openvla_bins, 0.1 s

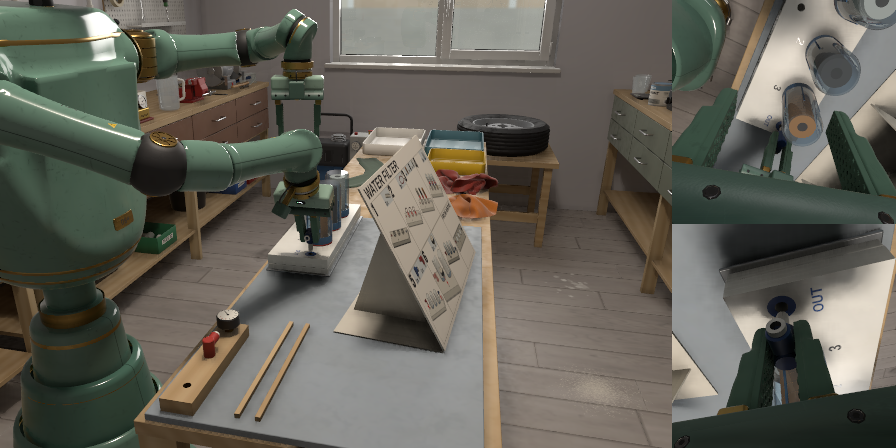R -54 24 1172, 8 76 65, -97 -8 21, 16. L -82 -204 1251, 0 93 36, 100 1 -1, 67. Base. Camera 539, 0 -93 -36

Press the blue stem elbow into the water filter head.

128 129 128 128 128 128 20 128 128 128 128 128 128 156 128 128 128
